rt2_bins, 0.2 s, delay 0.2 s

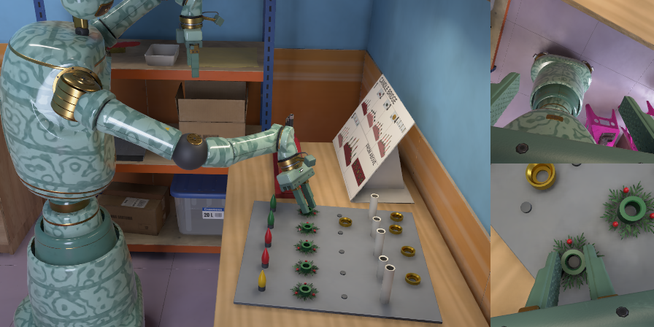R 693 -330 33, 33 -38 -87, -75 -66 0, 26. L 412 -3 353, 0 0 -100, 0 -100 0, 110. Base. Camera 248 -1561 849, 18 87 -47, 98 -20 1

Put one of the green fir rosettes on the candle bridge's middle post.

0 129 134 154 128 128 133 209 128 128 128 128 128 128 0 128 128 128
